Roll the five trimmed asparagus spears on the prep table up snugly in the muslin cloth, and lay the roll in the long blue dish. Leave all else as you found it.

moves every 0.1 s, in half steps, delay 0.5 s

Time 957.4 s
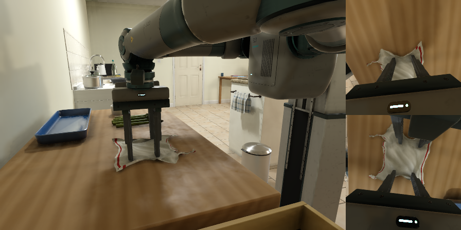C514 R474557398506598480403500474055e484481495 L479558371500600500403500476055e532480305

R502500501 L502500501
R502504501 L502504501
R503506499 L502506501
R503508499 L502508501
R503508499 L501508503
R502510501 L501510503
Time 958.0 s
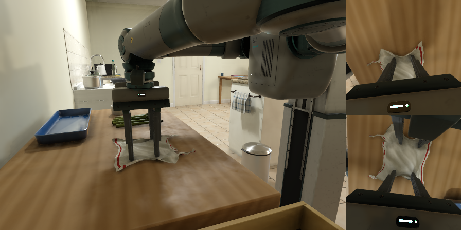C514 R474557398506598480403500474055e484481495 L480558371500600500403500476053e532480305

R502512501
L502508501
R502510501
hold
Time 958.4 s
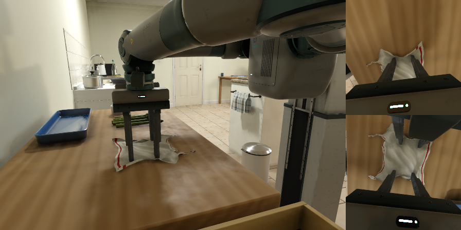C514 R474558398506598480403500474055e484481495 L480559371500600500403500476053e532480305

R502508501 L501506503
hold
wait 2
R501508503500500500504 L502506501500500500504
R501508506503500502500 L504506498
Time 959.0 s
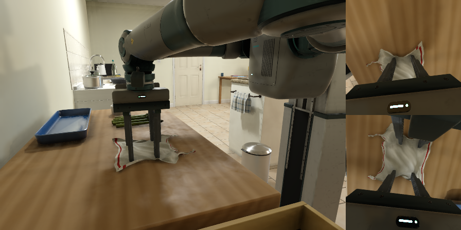C514 R474558398505598480403500474055e484482494 L480559371500600500403500476053e532480305

R502508508506500502500 L504506493500498500500
R501508510509500504497 L507506490500498500497
R499508512511500502500 L508506488
R499510512511500502503 L507506490500498500503
R498510513511500502505 L507506490499498502505
R497508515511498505500 L507506490
